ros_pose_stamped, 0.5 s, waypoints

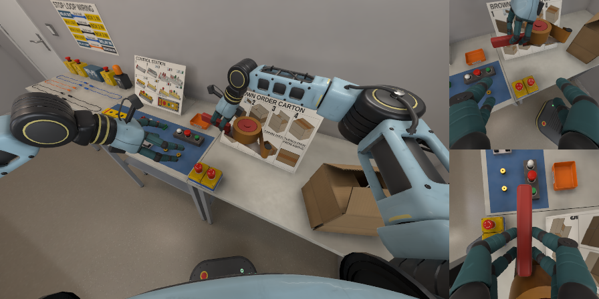R 592 -38 1095, 21 29 -93, 81 -59 0, 15, tips 18 -15 129, 19 16 131, -19 15 130, -19 -16 130. L 436 126 1176, 40 -58 -71, -82 -57 1, 98, tips 18 58 131, 19 -57 131, -19 -57 131, -19 58 131. Base. Head -6 50. Camera 132 -7 1485, 64 -7 -77, -10 -99 0
right_pose: {position: {x: 0.5916, y: -0.0383, z: 1.0951}, orientation: {x: -0.877, y: -0.444, z: -0.161, w: 0.083}}
right_gripper: {position: 0.0145}
right_thumb: {thumb_x: 0.0182, thumb_y: -0.0148, thumb_z: 0.1294}
right_index: {index_x: 0.0186, index_y: 0.0159, index_z: 0.1307}
right_middle: {middle_x: -0.0186, middle_y: 0.0154, middle_z: 0.1304}
right_ring: {ring_x: -0.0186, ring_y: -0.0156, ring_z: 0.1304}
left_pose: {position: {x: 0.4365, y: 0.1263, z: 1.1755}, orientation: {x: 0.819, y: -0.428, z: 0.337, w: 0.181}}
left_gripper: {position: 0.0984}
left_thumb: {thumb_x: 0.0185, thumb_y: 0.0576, thumb_z: 0.1308}
left_index: {index_x: 0.0186, index_y: -0.0570, index_z: 0.1311}
left_middle: {middle_x: -0.0186, middle_y: -0.0572, middle_z: 0.1315}
left_ring: {ring_x: -0.0186, ring_y: 0.0576, ring_z: 0.1311}
base: {forward: 0.0000, left: 0.0000, turn_left: 0.000}
head: {pan: -0.105, tilt: 0.872}

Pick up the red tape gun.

right_pose: {position: {x: 0.5910, y: -0.0385, z: 1.1812}, orientation: {x: -0.878, y: -0.445, z: -0.155, w: 0.080}}
right_gripper: {position: 0.0000}
right_thumb: {thumb_x: 0.0183, thumb_y: 0.0147, thumb_z: 0.1118}
right_index: {index_x: 0.0186, index_y: -0.0281, index_z: 0.0963}
right_middle: {middle_x: -0.0186, middle_y: -0.0275, middle_z: 0.0970}
right_ring: {ring_x: -0.0186, ring_y: 0.0273, ring_z: 0.0973}
left_pose: {position: {x: 0.4363, y: 0.1265, z: 1.1756}, orientation: {x: 0.819, y: -0.428, z: 0.337, w: 0.180}}
left_gripper: {position: 0.0981}
left_thumb: {thumb_x: 0.0185, thumb_y: 0.0574, thumb_z: 0.1315}
left_index: {index_x: 0.0186, index_y: -0.0572, index_z: 0.1314}
left_middle: {middle_x: -0.0186, middle_y: -0.0575, middle_z: 0.1314}
left_ring: {ring_x: -0.0186, ring_y: 0.0579, ring_z: 0.1314}
base: {forward: 0.0000, left: -0.0001, turn_left: 0.000}
